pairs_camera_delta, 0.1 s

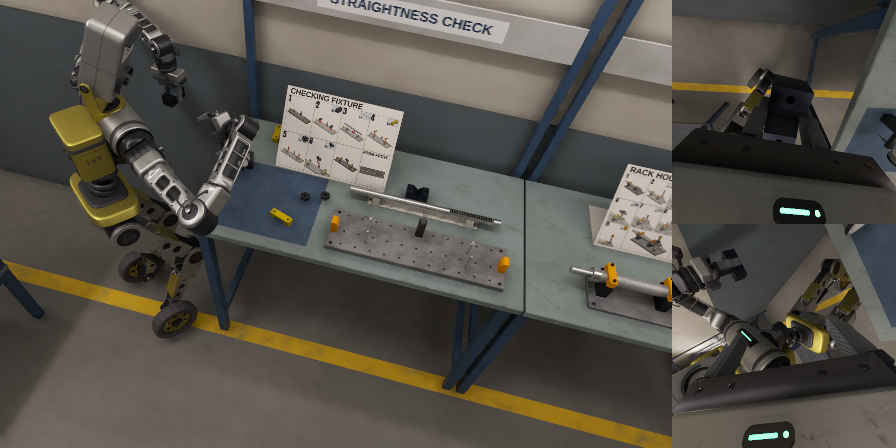R -395 -279 1548, -67 -3 74, 38 85 37, 110. L -596 -469 1802, -8 61 79, 91 36 -19, 40. Base. Camera 1348, 8 -61 -79

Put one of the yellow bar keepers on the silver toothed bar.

R: position x=-6 y=-13 z=+14 rotation rx=+5.4 ry=-7.2 rz=+5.2 | L: position x=+0 y=-1 z=-2 grip=-10 | base forward=+0 left=+0 turn_left=+0.0
